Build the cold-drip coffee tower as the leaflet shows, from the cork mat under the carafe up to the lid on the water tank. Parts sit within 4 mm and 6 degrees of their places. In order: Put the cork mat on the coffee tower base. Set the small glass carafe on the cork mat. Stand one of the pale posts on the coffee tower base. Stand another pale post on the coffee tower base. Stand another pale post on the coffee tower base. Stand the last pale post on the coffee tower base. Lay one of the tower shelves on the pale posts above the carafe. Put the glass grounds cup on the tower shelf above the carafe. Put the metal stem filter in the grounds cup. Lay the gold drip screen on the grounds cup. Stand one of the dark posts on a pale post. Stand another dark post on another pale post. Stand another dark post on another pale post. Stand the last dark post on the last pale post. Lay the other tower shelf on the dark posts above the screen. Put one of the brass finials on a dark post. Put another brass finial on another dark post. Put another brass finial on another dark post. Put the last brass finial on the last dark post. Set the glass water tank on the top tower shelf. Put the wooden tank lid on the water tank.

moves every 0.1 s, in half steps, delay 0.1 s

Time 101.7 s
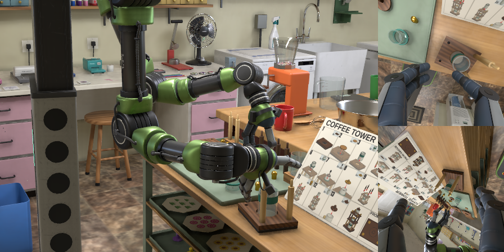C516 R553622569540562567416555499126t500425646i512574647m488574647e466600603 L556630647498600503557503418041t500530645i512471647m488471646e470592694

L493500620500484500500
L491498618500484500500
L493500618500484500500
L495500619500484498500
L499498619500484498500
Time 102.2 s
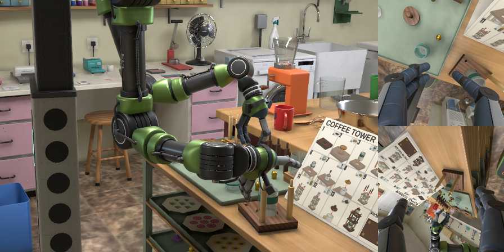C516 R553622569540562567416555499126t500425646i512574647m488574647e466600602 L555630673499600502567502426041t500530645i512471647m488471646e463596703

L497496621500484498500
L498496625500484500500
L498498627498484500500
L498500627498484498500
L498502625498482498500
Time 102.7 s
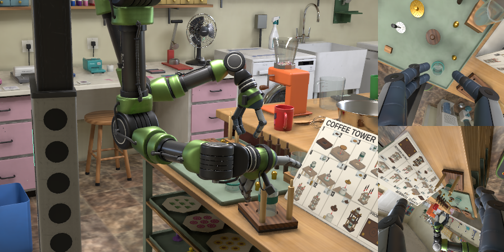C516 R553622569540562567416555499126t500425646i512574647m488574647e466600602 L555629700499600501575501434041t500530645i512471647m488471646e459597709

L500502624500482498500
L502498624500480500500
L502498624502480500500
L502500622502480500500
L504500622502480500500
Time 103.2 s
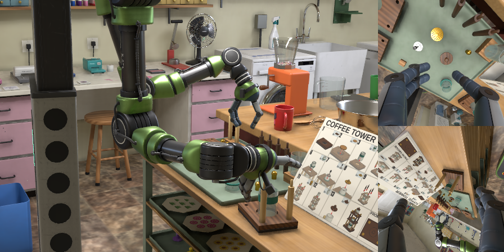C516 R553622570540562567416555499126t500425646i512574647m488574647e466600602 L556630727500600500584500446041t500530645i512471647m488471646e461596715

L506498625500478500500
L506496625500476500500
L506498623502476500500
L507498621502476498500
L504500622502476498500
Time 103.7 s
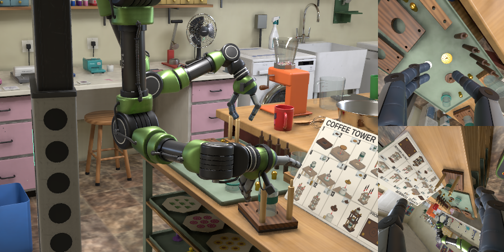C516 R553622570540562567416555499126t500425646i512574647m488574647e466600602 L557630754500600499592500460041t500530645i512471647m488471646e466594724

L502500622502476498500
L502500622502476500500
L503500620502476500500
L503502620500478500500
L504502612500478500500
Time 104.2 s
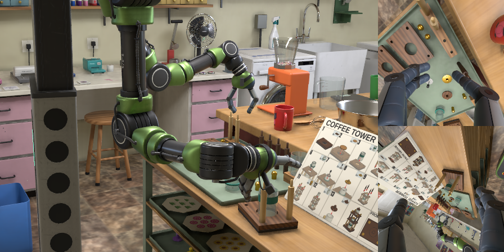C516 R553622570540562567416555499126t500425646i512574647m488574647e466600602 L559630781500600500597500478041t500530645i512471647m488471646e473588735

L504504600500480500500
L502512575502484498500
L500522553502490498500
L497536528
L498542512
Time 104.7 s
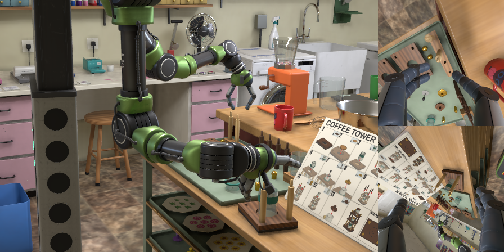C516 R553622570540562567416555499126t500425646i512574647m488574647e466600602 L560633801500600500600500491041t500530645i512471647m488471646e478582746

L498548502
L496548499
L494548499
L494546501
L496540501
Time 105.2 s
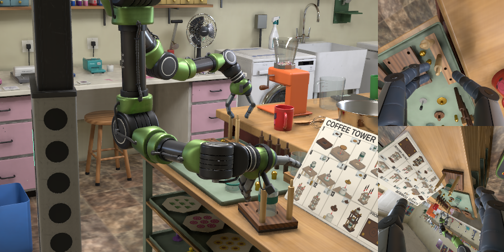C516 R553622570540562567416555499126t500425646i512574647m488574647e466600603 L559643803500600500600500491041t500530645i512471647m488471646e478581747

L498530500
L498518498
hold
hold
hold
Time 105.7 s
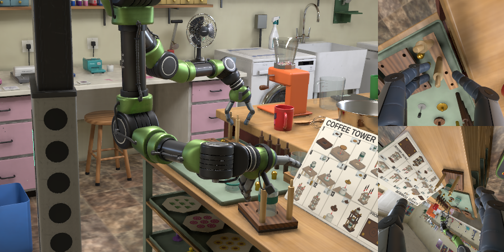C516 R553622570540562567416555499126t500425646i512574647m488574647e466600602 L559650803500600500600500492041t500530645i512471647m488471646e478581747

hold
hold
hold
L498498498
hold
hold
L496498499
L492496499
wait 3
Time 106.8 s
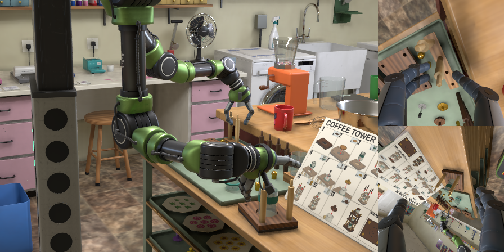C516 R553622570540562567416555499126t500425646i512574647m488574647e466600602 L558649802500600500600500491041t500530645i512471647m488471646e477582746

hold
Lt500496501i500506500m500504501
hold
L498498500t500496500i500506499m500504500
Lt500494500i500506500m500506500
Lt500494500i500505500
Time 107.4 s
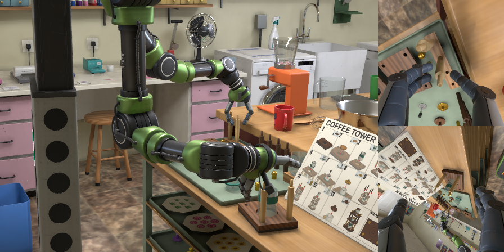C516 R553622570540562567416555499126t500425646i512574647m488574647e466600602 L558649802500600500600500491032t500526646i512477647m488475647e477582746

Lt500495500i500505500m500505500
Lt500495500i500505500m500505500
Lt500495500i500505500m500505500
Lt500495500i500505500m500505500
Lt500495500i500505500m500505500
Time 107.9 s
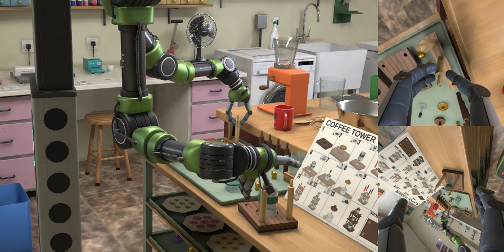C516 R553622570540562567416555499126t500425646i512574647m488574647e466600602 L558649803500600500600500491016t500517646i512485647m488483647e477582746

Lt500494500i500505500m500505500
Lt500500499i500501500m500505500
Lt500501499m500506500
Lm500506500
Lt500498499i500503499m500501499
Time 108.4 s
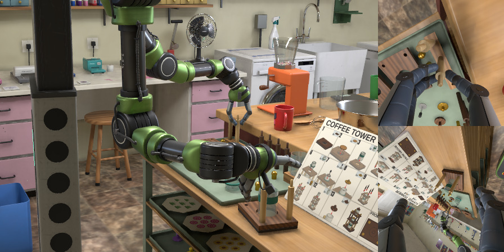C516 R553622570540562567416555499126t500425646i512574647m488574647e466600602 L558649803500600500600500491011t500516646i512486647m488490647e477582746

Lt500490496i500508497m500505497
Lt500483493i500513495m500509495
Lm500510496
L498494500i500513494m500509496
L498486500t500487495
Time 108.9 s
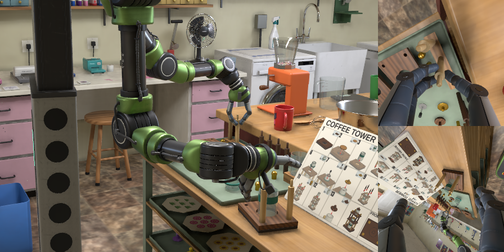C516 R553622570540562567416555499126t500425646i512574647m488574647e466600602 L558649803500600500600500492006t500513644i512487647m488493646e477582746

L498478500
L498472500i500514495
L498470500
L498466502
L495458493t500486494i500515494
